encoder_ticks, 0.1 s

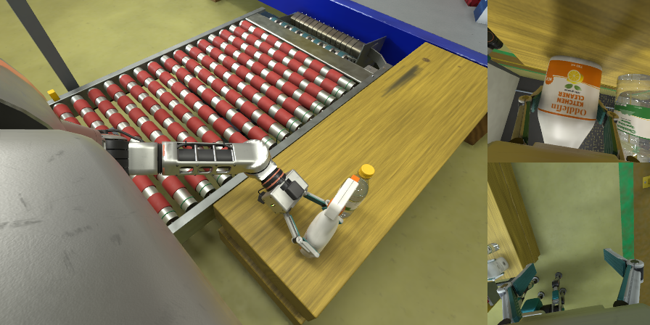R joints 126 54 -75 85 137 -133 80, 705 -426 413, 0 0 -100, 0 -100 0, 144. L joints 53 35 -44 85 123 -58 108, 592 94 74, 11 -90 -42, 99 12 0, 101. Torso joints 73. Camera 281 54 724, 39 43 -81, 74 -67 0
3481,2660,1200,3011,3612,534,2956,144,2652,2449,1550,3012,3442,1389,3277,101,73

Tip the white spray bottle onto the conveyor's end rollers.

3481,2661,1200,3013,3612,534,2956,144,2652,2462,1550,3034,3439,1394,3292,90,73
